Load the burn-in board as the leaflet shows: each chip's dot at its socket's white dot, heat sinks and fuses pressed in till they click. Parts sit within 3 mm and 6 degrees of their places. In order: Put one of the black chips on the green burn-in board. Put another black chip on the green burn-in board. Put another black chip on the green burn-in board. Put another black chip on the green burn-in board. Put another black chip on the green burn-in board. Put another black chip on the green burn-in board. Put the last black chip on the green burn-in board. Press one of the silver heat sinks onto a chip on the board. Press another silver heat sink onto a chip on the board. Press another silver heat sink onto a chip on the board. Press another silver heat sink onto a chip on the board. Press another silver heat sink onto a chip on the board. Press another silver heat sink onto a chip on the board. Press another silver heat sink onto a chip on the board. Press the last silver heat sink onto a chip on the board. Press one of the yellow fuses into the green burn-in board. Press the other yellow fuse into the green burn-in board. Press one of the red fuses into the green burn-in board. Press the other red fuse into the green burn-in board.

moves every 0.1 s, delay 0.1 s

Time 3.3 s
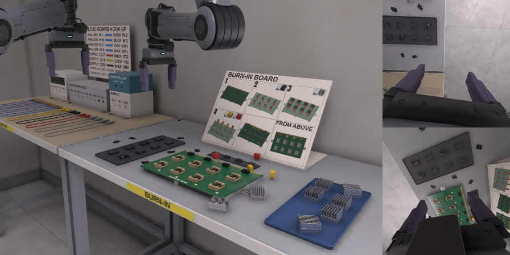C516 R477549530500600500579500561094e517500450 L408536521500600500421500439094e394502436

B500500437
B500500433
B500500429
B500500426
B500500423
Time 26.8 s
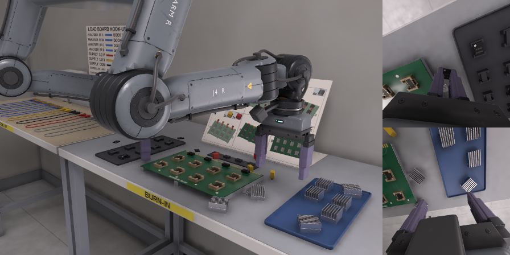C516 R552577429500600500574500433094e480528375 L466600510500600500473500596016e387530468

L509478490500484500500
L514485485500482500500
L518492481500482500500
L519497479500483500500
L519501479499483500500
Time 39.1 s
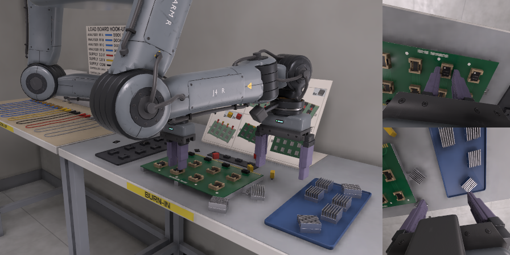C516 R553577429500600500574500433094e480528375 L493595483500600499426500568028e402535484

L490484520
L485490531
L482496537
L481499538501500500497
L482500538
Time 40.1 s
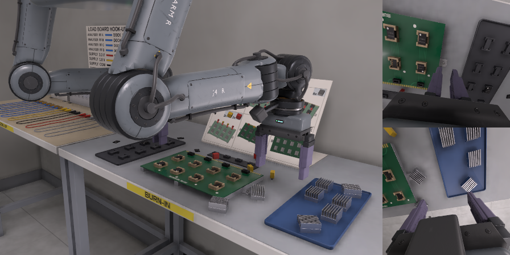C516 R552577429500600500574500433094e480528376 L476589519500600499426501568021e397534473

L482500538
L482500539
L482500539
L481501538
L481502538
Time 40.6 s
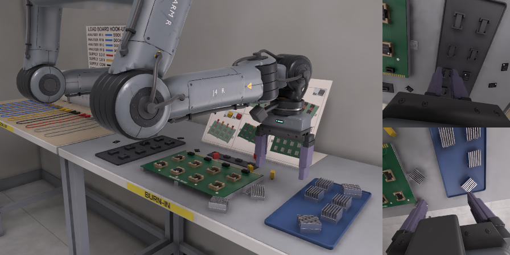C516 R552577429500600500574500433094e480528375 L466590540501600499426501568021e405535471

L482505536
L487512526
L493517515
L497515506
L499510502
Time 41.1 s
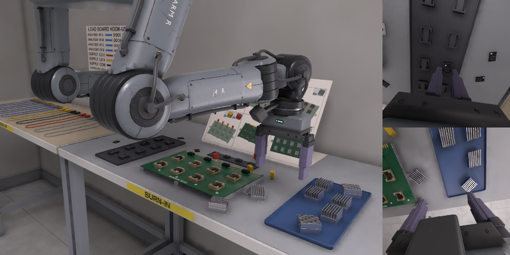C516 R552577429500600500574500433094e480528375 L459595554500600499426501568021e413536476

hold
L500501500
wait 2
L500503500
L500505500
L500506499
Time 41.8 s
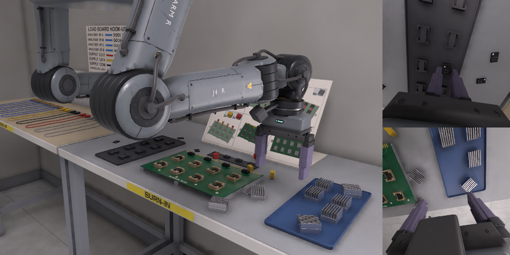C516 R552577429500600500574500433094e480528375 L459598555500600500426500568021e412536477

L500507500500500501500
L500507500
L500505500
L500503499
L500502499
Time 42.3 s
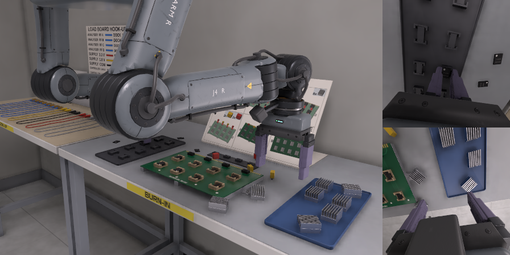C516 R552577429500600500574500433094e480528375 L459601555499600500426500568021e412536478

L500501500
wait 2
L500501500500499500496
hold
L500501500500500500500
hold
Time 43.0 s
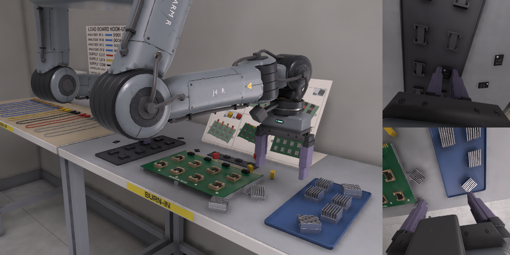C516 R552577429500600500574500433094e480528375 L459601554500600500426500567020e412536478

L500501501500500500496
hold
L500501500500500500496
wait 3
L500497500
L500492499
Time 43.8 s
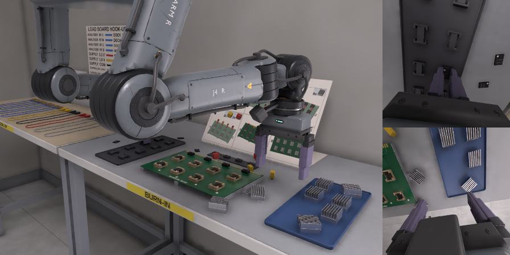C516 R552577429500600500574500433094e480528375 L459601554500600500426500567016e412536478

L500484499
L502478497
L508478486
L515481475
L519489468
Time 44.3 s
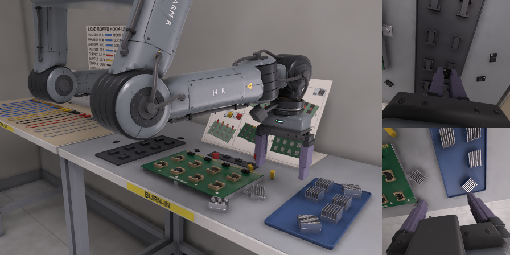C516 R553577429500600500574500433094e480528375 L461591550500600500426500567016e411536476

L520496465
L521500464
L522500463
L522500464
L521500464
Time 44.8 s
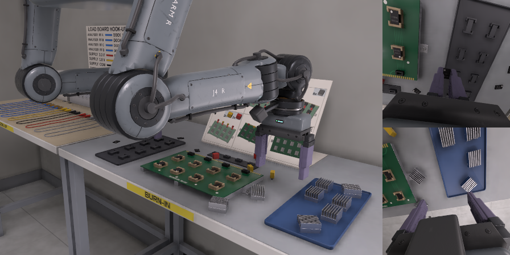C516 R552577429500600500574500433094e480528375 L473589530499600500426499567016e403535474

L521499464
L521499463
L521500463
L521501463
L521500464
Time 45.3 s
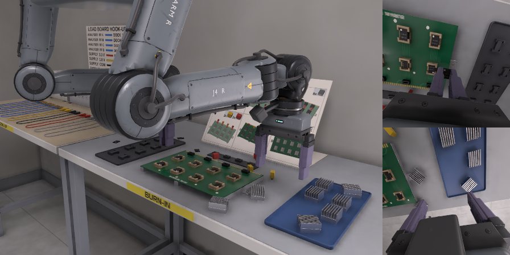C516 R552577429500600500574500433094e480528375 L484589510499600500426499567016e399535478

L522499464
L522500463
L522500463
L522500463
L521501463
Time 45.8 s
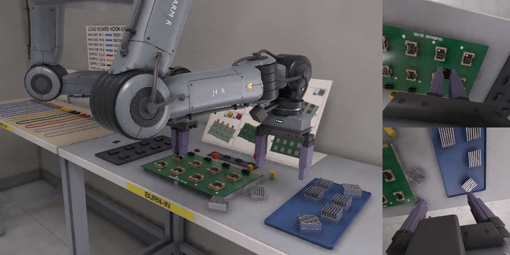C516 R552577429500600500574500433094e480528375 L495589489499600500426499567016e404536485

L521501464
L521502465
L517507472
L511512481
L505511491
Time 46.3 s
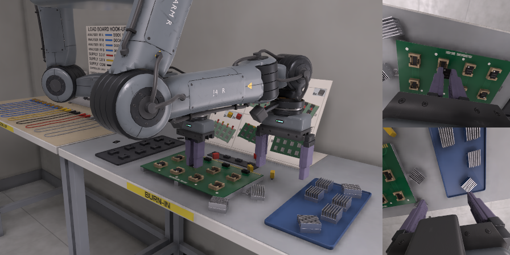C516 R553577429500600500574500433094e480528375 L505592472499600500426499567016e416537485

L502508497
L500505500
hold
hold
hold
L500501500
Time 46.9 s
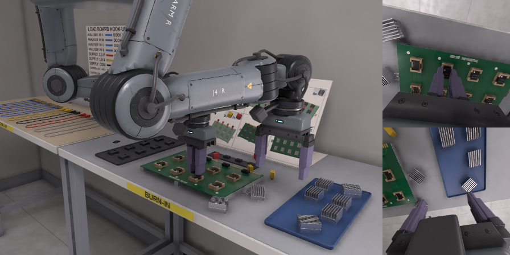C516 R552577429500600500574500433094e480528375 L506595470500600500426500567016e417537484

L500503500
L499504500
L499505500
L499505500
L500503500
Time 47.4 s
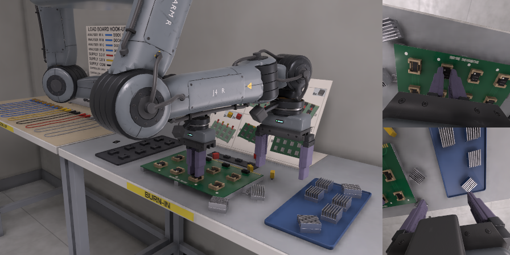C516 R552577429500600500574500433094e480528375 L506597470499600500426500567016e417537484

L501502500
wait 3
L500500500500500500515
L500500500500500500512
hold
hold
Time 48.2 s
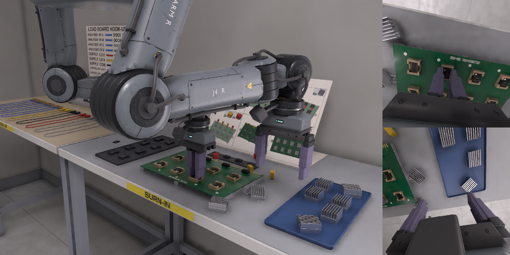C516 R552577429500600500574500433094e480528375 L506598470500600500426500567016e417537483

hold
hold
hold
hold
L500496500
L499491501
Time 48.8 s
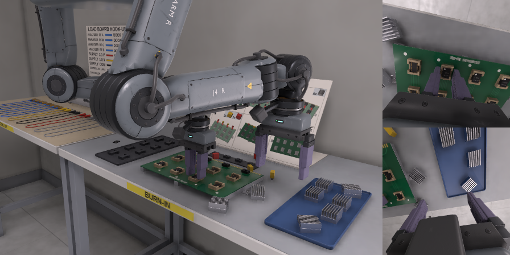C516 R552577429500600500574500433094e480528375 L506598470500600500426500567028e417537483

L495483506
L490479512500500500505
L480485524
L472493534500499500500
L467498540500497500497
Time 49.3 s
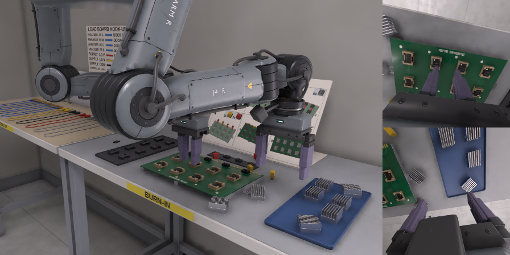C516 R553577429500600500574500433094e480528376 L500590478500600500426500567033e411536485

L466500540500496500500
L466501539500496501500
L467501539501495501500
L467500539501495500500
L467499539500496500500
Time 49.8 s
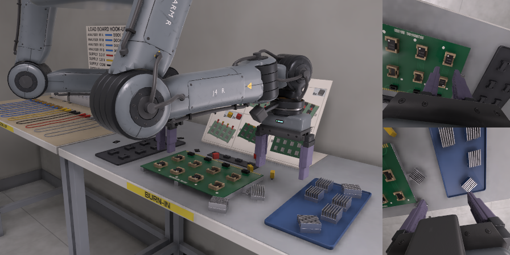C516 R553577429500600500574500433094e480528376 L482589500500600500421500561031e395534481

L468500539500496500500e494496474
L468501540501496500500e500497475
L468500540501496500500
L467500540501495501500
L467501540500495501500
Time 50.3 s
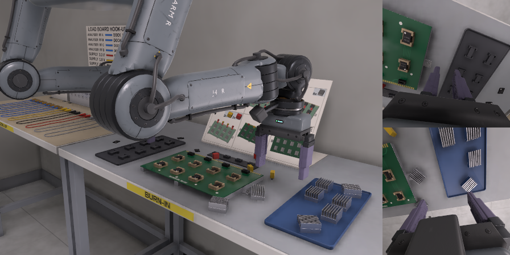C516 R552577429500600500574500433094e480528376 L464589522500600500416501555031e392532467

L467501541500496500500
L468500540500496500500
L468500540501496500500
L468500540501495501500
L469500540500495501500
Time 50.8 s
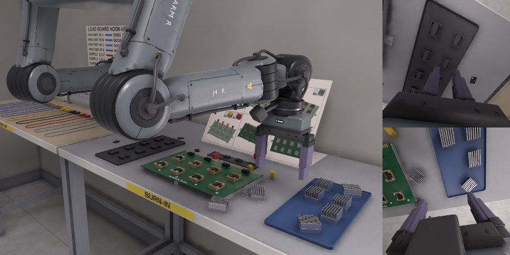C516 R553577429500600500574500433094e480528375 L445589545500600500412500547031e405533463

L469503541500496500500
L471508539
L480516527501499500500
L490523515
L497521505
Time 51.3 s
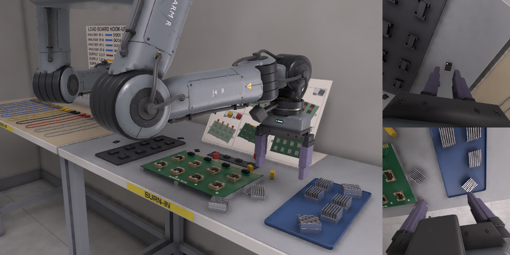C516 R552577429500600500574500433094e480528375 L431594563501600500410501543031e414536474

L499513501
L500506500
hold
hold
hold
L500502500
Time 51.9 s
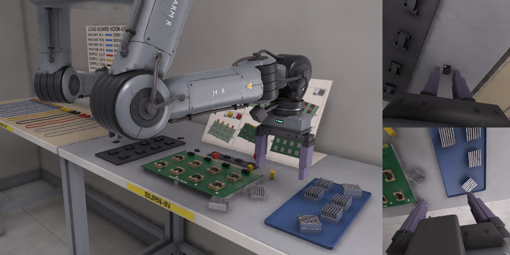C516 R552577429500600500574500433094e480528375 L431600564500600500410500543031e414536475

L499504500
L499505499
L499505499499500501500
L500506500
L500505501500500500500
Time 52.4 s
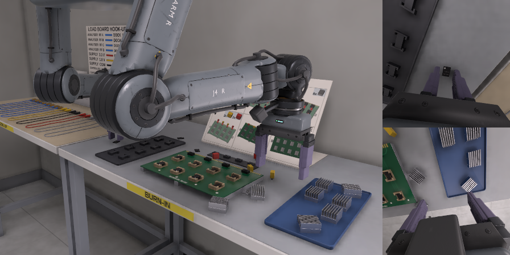C516 R553577429500600500574500433094e480528375 L430602563500600499410500543031e414536475

L500505500
L500504499
L500502500
L500501500
L500501500
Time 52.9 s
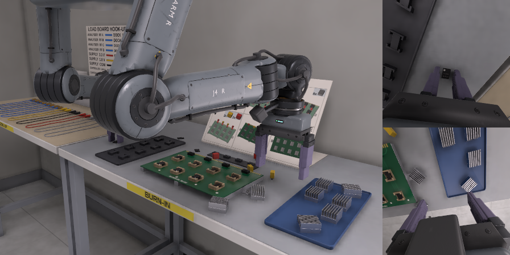C516 R552577429500600500574500433094e480528375 L430604564500600499410500543031e414536476

hold
hold
hold
L500500500500500500496
hold
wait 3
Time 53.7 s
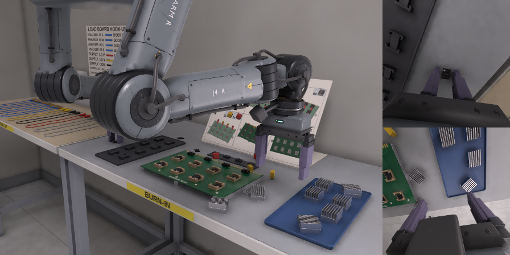C516 R552577429500600500574500433094e480528375 L430604564500600499410500543027e414536476

L500500500500500500496
hold
L500500500500500500496
hold
L500500500500500500496
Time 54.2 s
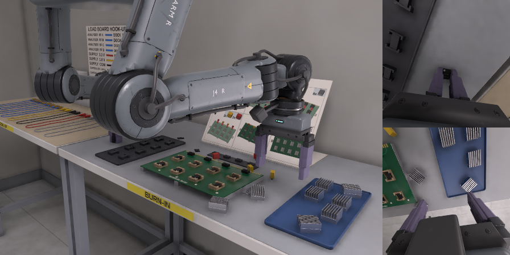C516 R552577429500600500574500433094e480528375 L430604564500600499410500543019e414536476

hold
L500500500500500500496
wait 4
L500496500
L500490500
L500482500
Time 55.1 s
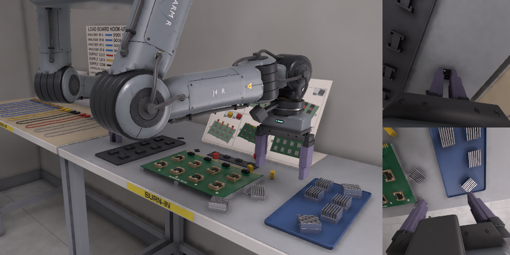C516 R553577429500600500574500433094e480528375 L430603564500600499410500543016e414536476

L501475498
L508472490
L517473480
L524484471500501500500
L529495466500502500500
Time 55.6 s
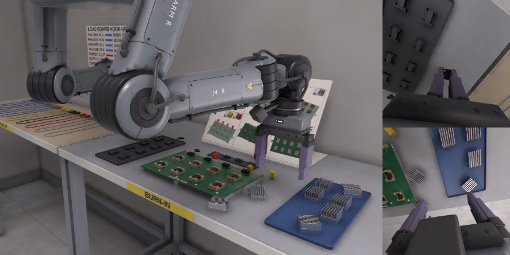C516 R553577429500600500574500433094e480528375 L435590558499600500410500543016e412536471

L531500464499503500500
L531501464499503499500
L532501464500503499500
L532501464500504500500
L532500464500504500500
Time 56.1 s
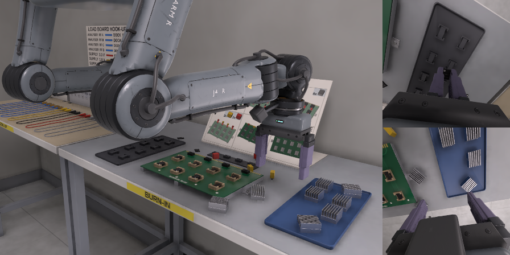C516 R553577429500600500574500433094e480528375 L452589537499600500412499548016e401533463

L532499465499504499500
L532499464499504499500
L532500464500503500500
L531500465500503500500
L532500465499504499500
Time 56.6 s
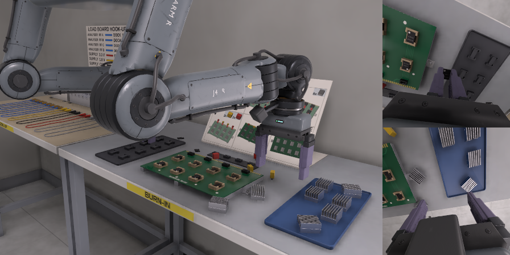C516 R552577429500600500574500433094e480528375 L469589517499600500416499554016e392532470

L533500464499504499500
L532500464500504500500
L531500466500504500500
L532499466499503500500
L532499464499503499500
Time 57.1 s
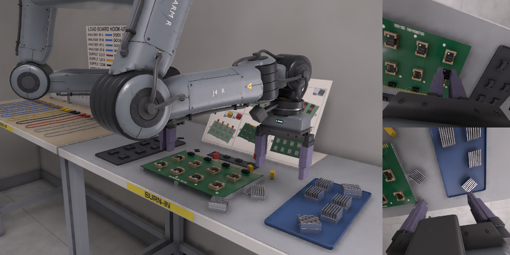C516 R552577429500600500574500433094e480528375 L486589497499600500420499560016e396534482

L532499464500504499500
L531500464500504500500
L531500464499503500500
L532500464499503500500
L532500464500504500500
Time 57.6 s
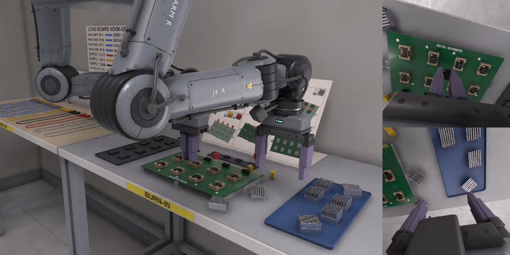C516 R553577429500600500574500433094e480528375 L503589477499600500424500565016e411537485

L532500464
L530501466
L523506472499501499500
L516512481
L508513491
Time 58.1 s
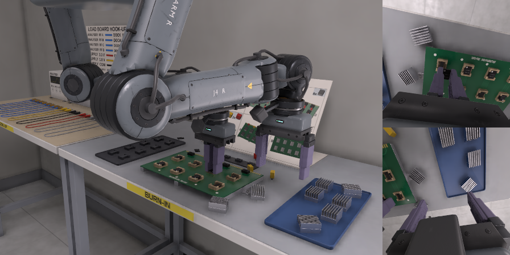C516 R553577429500600500574500433094e480528375 L518591459499600500426500567016e429536481

L502510497
L500506500
hold
hold
hold
L499502500
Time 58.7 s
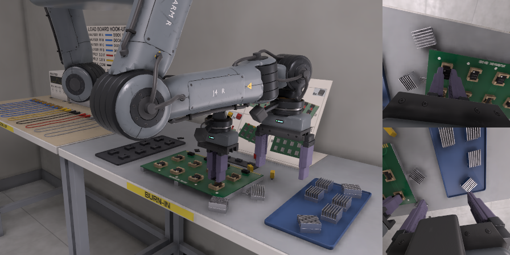C516 R553577429500600500574500433094e480528375 L519595458500600499426500567016e431535479

L499503499
L500505499
L501505500
L500504500
L500503500
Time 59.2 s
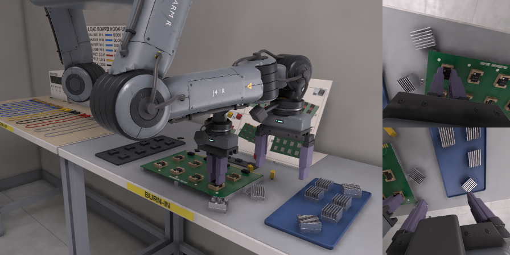C516 R552577429500600500574500433094e480528375 L519597458500600499426500567016e431535479

L500503500
L500502500
hold
hold
hold
L500500500501500500515
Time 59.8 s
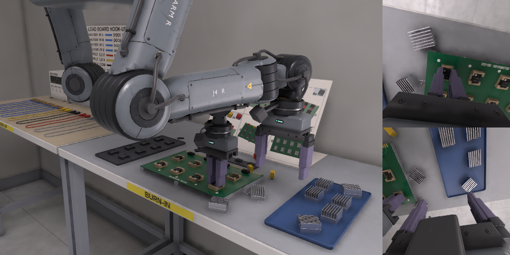C516 R552577429500600500574500433094e480528375 L519598458500600499426500567016e431535479

L500500500501500500512
hold
hold
hold
hold
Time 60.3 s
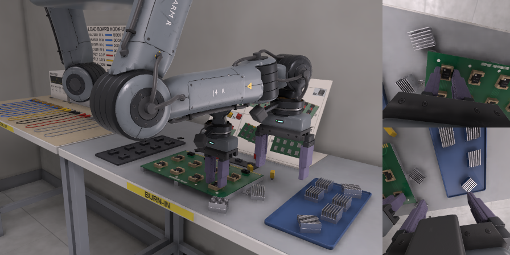C516 R552577429500600500574500433094e480528375 L519598458500600500426500567028e432535479

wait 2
L500496500
L500491501
L500483504
L498477511
L494481526
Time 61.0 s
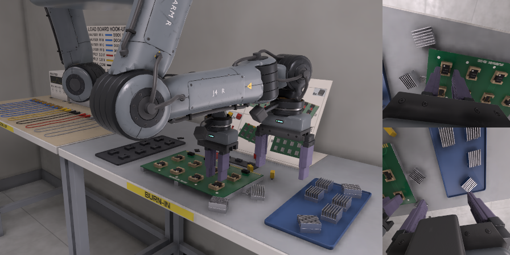C516 R552577429500600500574500433094e480528375 L519592459500600500426500567028e431535480

L490489541500502501505
L488496548500504501500
L487500549500506500500
L487501548500507500500
L487500548500506500497
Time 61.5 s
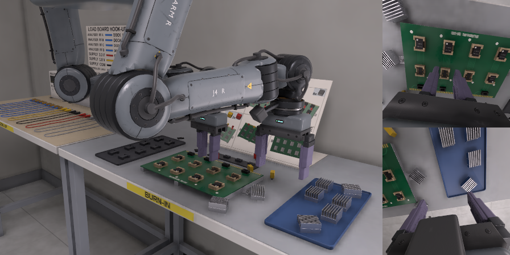C516 R552577429500600500574500433094e480528376 L514588482500600500431500572033e424536484

L487499548500506500500
L487499548501507500500
L488500548501507500507
L489500549500506500500
L489500548500506500500
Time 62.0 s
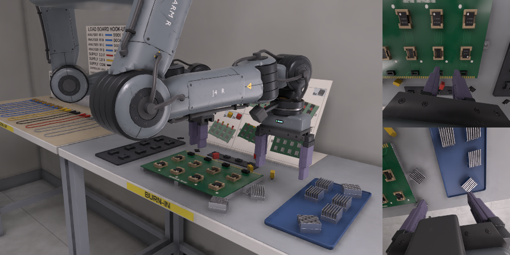C516 R552577429500600500574500433094e480528376 L507588509500600500441500581030e420537484

L489499548501506500500
L489499548501506500500
L489500548500507501500
L489500547500507501500
L489500548501506500500
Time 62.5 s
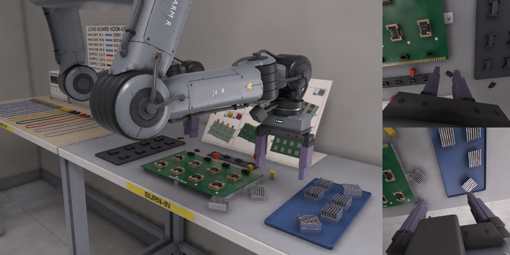C516 R552577429500600500574500433094e480528375 L501588536499600499451500587030e424536487

L488500548501506500500
L488500548500506500500
L488499548500507500500
L488500548501507500500
L488505547501505500500
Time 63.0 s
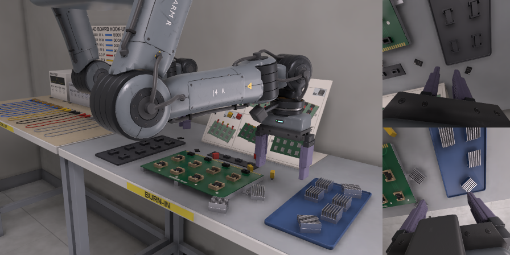C516 R553577429500600500574500433094e480528375 L495588562500600500463500593030e431534497

L489511542500503500500
L493519528
L497524513
L498521503501500500500
L499513500
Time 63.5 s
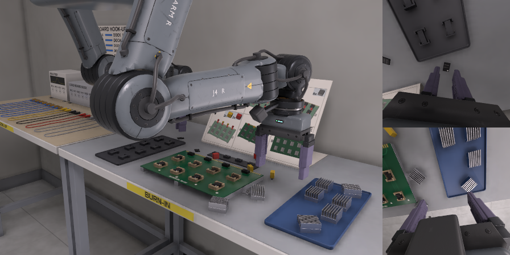C516 R553577429500600500574500433094e480528375 L492597578499600499467500594030e435530510

L500506500
L500502500
hold
hold
L500502500
L500504500
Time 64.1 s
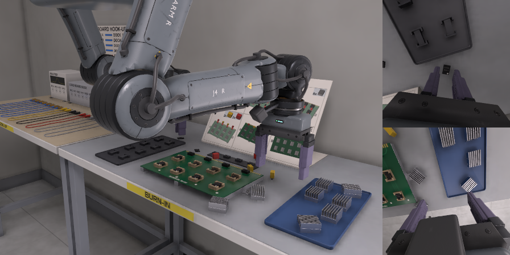C516 R552577429500600500574500433094e480528375 L491599578500600500467500594030e434530510

L500506500
L500507500
L500507500
L500506501
L500505501
